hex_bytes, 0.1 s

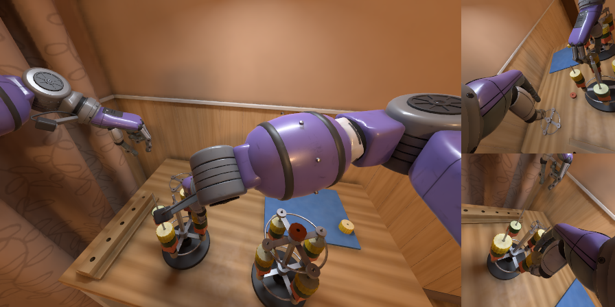R -79 354 258, 1 100 0, -47 0 88, 31, tips 16 25 124, 24 70 125, 7 71 125, -10 43 56. L -261 271 408, 10 99 13, -92 14 -36, 10, tips 15 -29 124, 15 -65 125, 7 -43 74, -10 -40 66. Base. Camera 532, 0 57 82, 100 0 0

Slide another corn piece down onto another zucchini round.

800800800800800800D527FD7CE80C80282280A80181F80F800800800800800800800800800E64800800800800800800800800800800800800800800800
